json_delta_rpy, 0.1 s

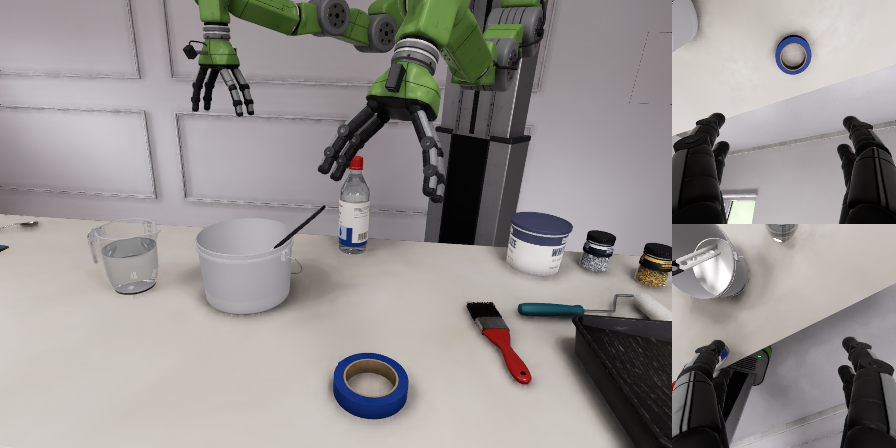R 657 -216 352, 0 1 -100, 32 -95 -1, 126, tips 18 -74 147, 18 74 147, -18 74 147, -18 -74 147. L 716 389 323, 44 13 -89, -33 94 -3, 126, tips 18 74 147, 18 -74 147, -18 -74 147, -18 74 147. Camera 1098 768 467, -59 -72 -36, -78 62 2

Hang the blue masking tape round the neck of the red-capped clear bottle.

{"left": {"position": {"x": 2.9, "y": 0.9, "z": -5.8}, "rotation": {"roll": 0.4, "pitch": 0.3, "yaw": -0.1}}}
